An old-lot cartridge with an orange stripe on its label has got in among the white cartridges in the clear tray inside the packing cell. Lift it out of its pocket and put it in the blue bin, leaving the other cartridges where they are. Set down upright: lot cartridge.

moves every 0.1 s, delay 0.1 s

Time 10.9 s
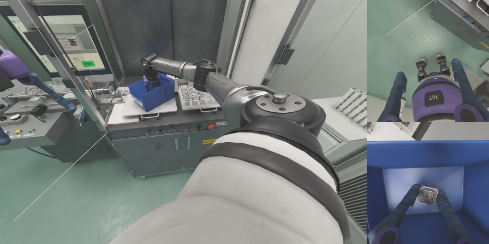C545 R451612419488597522588500548037e522555358 L424550291500600500559500581100e397511218

hold
hold
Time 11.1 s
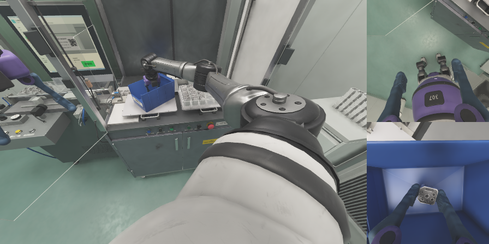C545 R451612419488597522588500548045e522555358 L424550291500600500559500581100e397511218

hold
hold
R500498500
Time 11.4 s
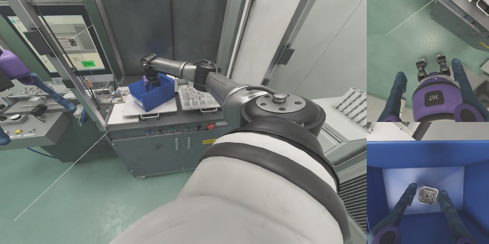C545 R451612419488597522588500548050e522555358 L424550291500600500559500581100e397511218

R500493500
R501483500
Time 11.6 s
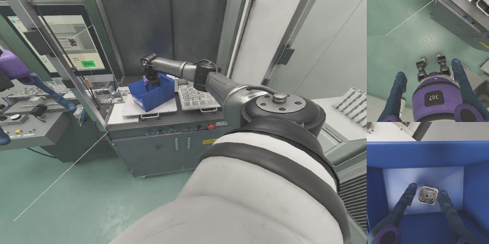C545 R451612419488597522588500548050e522555358 L424550291500600500559500581100e397511218

R501469501
R500457501
